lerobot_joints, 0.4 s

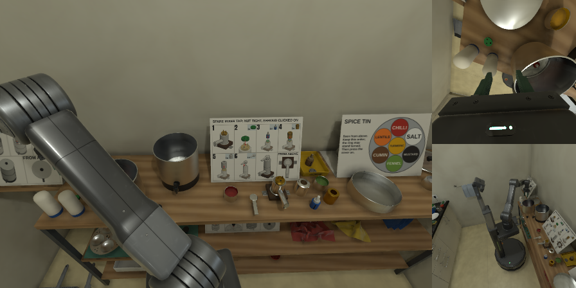R joints -43 55 51 4 83 25, 545 389 977, -17 -6 -98, 30 -95 0, 52. Torso joints 480. Base. Camera -86 -18 1531, 74 -19 -65, -24 -97 0
{"j1.pos": -43.2, "j2.pos": 54.6, "j3.pos": 51.3, "j4.pos": 4.2, "j5.pos": 83.2, "j6.pos": 24.9, "grip.pos": 48, "t1.pos": 480.0, "forward.pos": 0.0, "left.pos": 0.0, "turn_left.pos": 0.0}

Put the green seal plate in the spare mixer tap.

{"j1.pos": -45.4, "j2.pos": 66.8, "j3.pos": 43.8, "j4.pos": 5.5, "j5.pos": 78.9, "j6.pos": 26.3, "grip.pos": 48, "t1.pos": 480.0, "forward.pos": 0.0, "left.pos": 0.0, "turn_left.pos": 0.0}
